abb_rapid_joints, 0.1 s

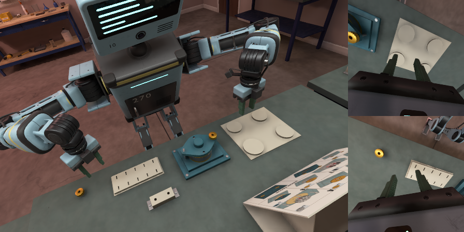R joints 120 72 -79 130 -81 99 -153, 382 -317 124, -1 0 -100, -52 85 1, 50. L joints 142 63 -101 119 103 -94 64, 431 302 150, 0 0 -100, -16 99 0, 44. Torso joints 379. Base. Camera 883 -105 676, -72 18 -67, 37 91 -16
T_ROB_R: MoveAbsJ [120.1,72.1,-78.8,129.8,-81.5,99.2,-153.0], vmax, fine, tool0;
T_ROB_R: g_MoveTo 50.0;
T_ROB_L: MoveAbsJ [141.6,63.4,-100.6,119.2,103.4,-93.8,64.3], vmax, fine, tool0;
T_ROB_L: g_MoveTo 44.0;
Set_torso [379.4];
Set_base [0.0,0.0,0.0];

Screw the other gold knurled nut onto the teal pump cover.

T_ROB_R: MoveAbsJ [116.1,79.1,-79.5,129.0,-85.5,96.6,-158.8], vmax, fine, tool0;
T_ROB_L: MoveAbsJ [141.1,63.4,-100.9,119.1,103.1,-93.5,64.1], vmax, fine, tool0;
Set_torso [383.6];
